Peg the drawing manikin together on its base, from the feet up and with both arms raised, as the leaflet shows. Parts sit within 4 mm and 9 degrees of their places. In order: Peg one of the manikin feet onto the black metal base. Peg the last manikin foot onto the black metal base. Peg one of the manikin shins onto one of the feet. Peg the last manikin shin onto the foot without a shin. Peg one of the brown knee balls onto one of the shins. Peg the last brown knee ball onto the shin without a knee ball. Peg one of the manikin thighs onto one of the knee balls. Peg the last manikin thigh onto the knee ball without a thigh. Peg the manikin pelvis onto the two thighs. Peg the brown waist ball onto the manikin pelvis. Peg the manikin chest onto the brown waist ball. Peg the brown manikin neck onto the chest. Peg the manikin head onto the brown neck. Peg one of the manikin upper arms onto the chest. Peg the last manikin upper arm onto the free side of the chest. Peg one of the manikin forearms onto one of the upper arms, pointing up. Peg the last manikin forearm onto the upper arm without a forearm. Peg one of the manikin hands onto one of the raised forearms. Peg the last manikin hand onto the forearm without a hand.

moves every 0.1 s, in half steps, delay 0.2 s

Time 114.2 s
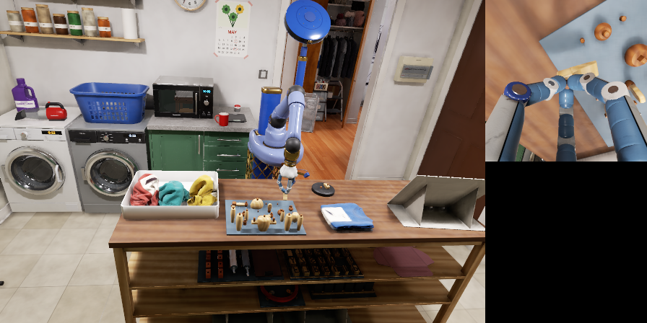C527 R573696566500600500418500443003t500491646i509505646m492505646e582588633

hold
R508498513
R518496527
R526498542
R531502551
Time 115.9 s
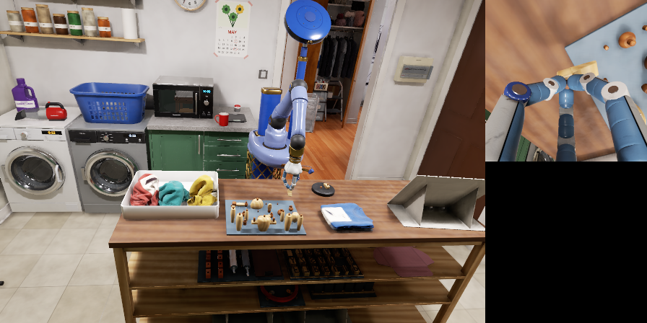C527 R580696572500600500418500443003t500491646i509505646m492505646e585581636

B524493500
B516496500
hold
Ri491495495m507495496
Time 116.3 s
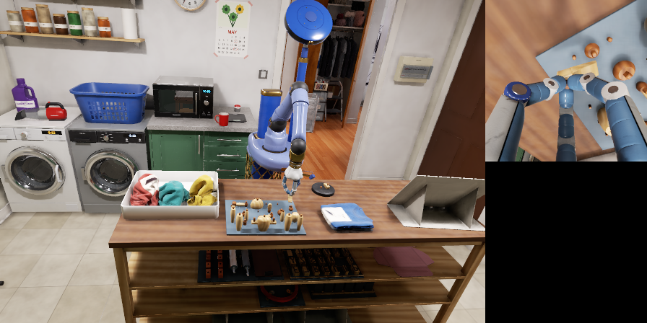C527 R579696560500600500418501443003t500491646i509505646m492505646e584581623

hold
hold
hold
hold
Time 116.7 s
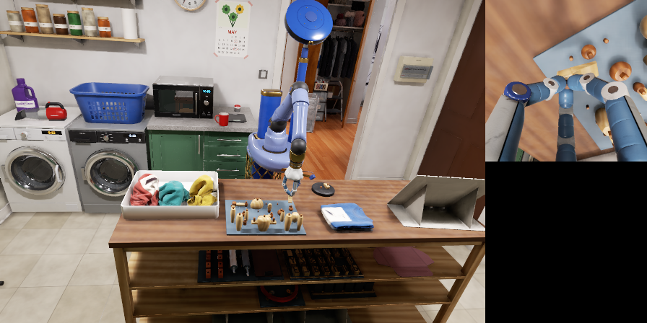C527 R579696559500600500418500443003t500491646i509505645m492505646e584581621

hold
hold
R504498503500496500500
R507498505500488500500
R511498510500480500500
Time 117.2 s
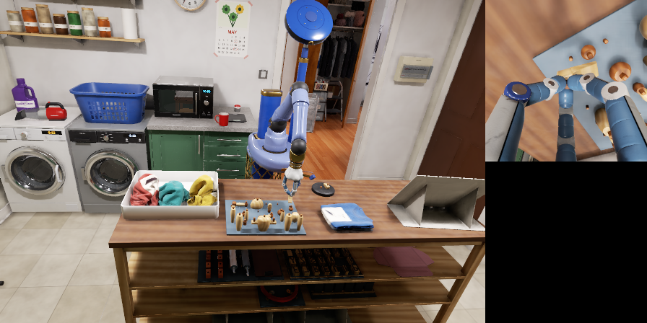C527 R579696559500600500418500443003t500491646i509505645m492505646e584581621

R514498512500472500500
R516498514500466500500
R518498515500466500500
R518498515500466500500
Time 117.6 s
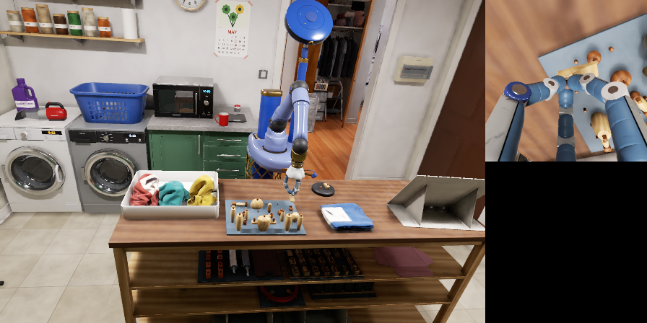C527 R581695561500600500427500432003t500491646i509505645m492505646e583580623

R520498515500464500500
R518500517500466500500
R518500517500466500500
R518500515500466500500
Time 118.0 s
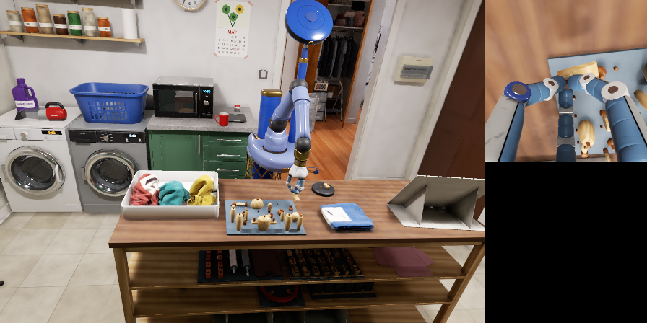C527 R585695564500600500448500415003t500491646i509505645m492505646e583578625

R518500515502466500500m507497496
R518500515502466500500
R520500515500464500500
R520498517500466500500
